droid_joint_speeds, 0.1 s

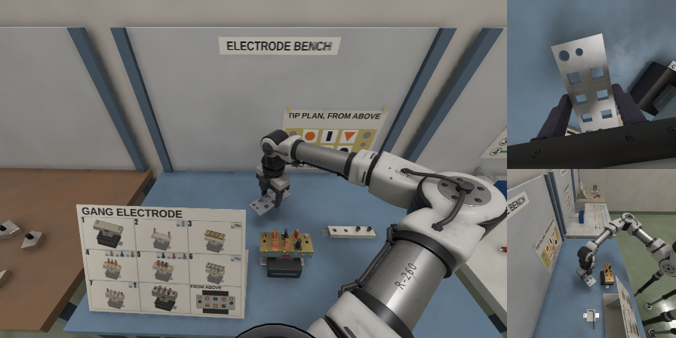R joints 44 105 -95 108 -77 81 98, 711 89 129, 1 0 -100, -57 -82 -1, 58. Torso joints 686. Base. Camera 253 23 629, 75 21 -63, 27 -96 0

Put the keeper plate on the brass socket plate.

[0.60, 0.27, 0.29, 0.55, 0.31, -0.05, 1.06, 0.57, 0.000, 0.000, 0.000, 0.00]
